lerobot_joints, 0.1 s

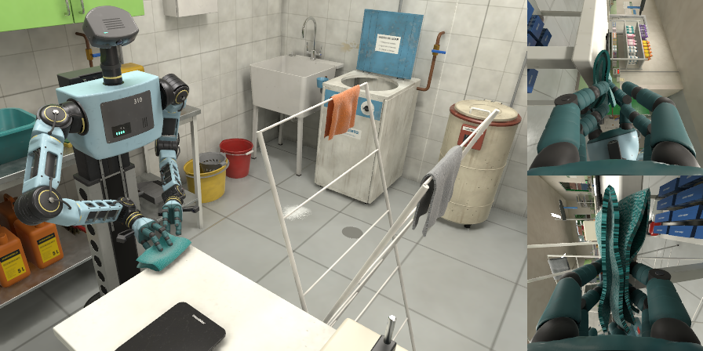R joints 52 41 -119 118 -40 -95 -62, 429 -147 872, 98 -5 -21, -21 1 -98, 9, tips 18 -13 132, 19 11 132, -19 12 131, -19 -13 132. L joints -22 4 -34 103 -45 13 -145, 392 -82 895, 74 -67 4, -3 3 100, 16, tips 19 16 131, 19 -16 131, -19 -16 131, -19 16 131. Torso joints 732. Camera 1311 -775 1701, -54 69 -48, 78 62 2
{"right_j1.pos": 52.4, "right_j2.pos": 41.0, "right_j3.pos": -119.3, "right_j4.pos": 117.7, "right_j5.pos": -40.5, "right_j6.pos": -95.2, "right_j7.pos": -62.0, "right_grip.pos": 8, "right_thumb_x.pos": 18.1, "right_thumb_y.pos": -13.4, "right_thumb_z.pos": 132.0, "right_index_x.pos": 18.6, "right_index_y.pos": 11.4, "right_index_z.pos": 131.8, "right_middle_x.pos": -18.6, "right_middle_y.pos": 11.6, "right_middle_z.pos": 131.5, "right_ring_x.pos": -18.6, "right_ring_y.pos": -13.3, "right_ring_z.pos": 131.9, "left_j1.pos": -22.4, "left_j2.pos": 4.3, "left_j3.pos": -34.5, "left_j4.pos": 102.7, "left_j5.pos": -44.7, "left_j6.pos": 12.6, "left_j7.pos": -144.9, "left_grip.pos": 14, "left_thumb_x.pos": 18.5, "left_thumb_y.pos": 16.2, "left_thumb_z.pos": 130.9, "left_index_x.pos": 18.6, "left_index_y.pos": -15.7, "left_index_z.pos": 131.3, "left_middle_x.pos": -18.6, "left_middle_y.pos": -16.3, "left_middle_z.pos": 130.9, "left_ring_x.pos": -18.6, "left_ring_y.pos": 16.3, "left_ring_z.pos": 130.8, "t1.pos": 732.3}

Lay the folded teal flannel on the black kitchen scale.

{"right_j1.pos": 52.3, "right_j2.pos": 41.0, "right_j3.pos": -119.3, "right_j4.pos": 117.7, "right_j5.pos": -40.4, "right_j6.pos": -95.2, "right_j7.pos": -62.0, "right_grip.pos": 0, "right_thumb_x.pos": 18.1, "right_thumb_y.pos": 0.9, "right_thumb_z.pos": 126.1, "right_index_x.pos": 18.6, "right_index_y.pos": -8.2, "right_index_z.pos": 123.0, "right_middle_x.pos": -18.6, "right_middle_y.pos": -7.2, "right_middle_z.pos": 123.2, "right_ring_x.pos": -18.6, "right_ring_y.pos": 5.7, "right_ring_z.pos": 123.5, "left_j1.pos": -24.5, "left_j2.pos": 6.1, "left_j3.pos": -33.9, "left_j4.pos": 104.9, "left_j5.pos": -44.6, "left_j6.pos": 13.3, "left_j7.pos": -144.8, "left_grip.pos": 15, "left_thumb_x.pos": 18.5, "left_thumb_y.pos": 17.3, "left_thumb_z.pos": 130.9, "left_index_x.pos": 18.6, "left_index_y.pos": -16.0, "left_index_z.pos": 131.4, "left_middle_x.pos": -18.6, "left_middle_y.pos": -16.9, "left_middle_z.pos": 130.9, "left_ring_x.pos": -18.6, "left_ring_y.pos": 16.9, "left_ring_z.pos": 130.8, "t1.pos": 732.2}
